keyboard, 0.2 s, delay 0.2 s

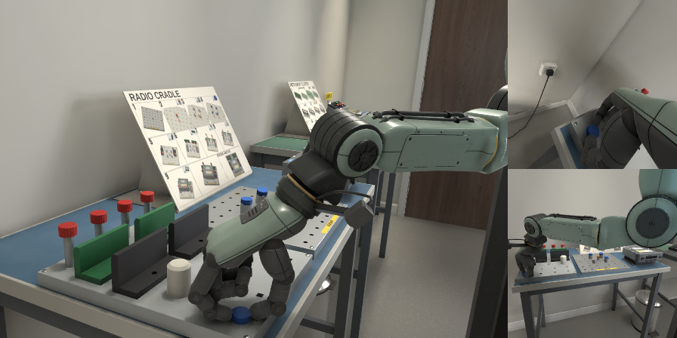R -3 318 466, 0 100 0, -99 0 -11, 9, tips 22 35 128, 24 75 130, 8 52 82, -13 48 73. Base. Camera 1157, 1 24 97, 100 -5 0

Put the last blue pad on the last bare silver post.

> d1 r9 w1 x9 middle 0 1 -2 ring 0 0 -2
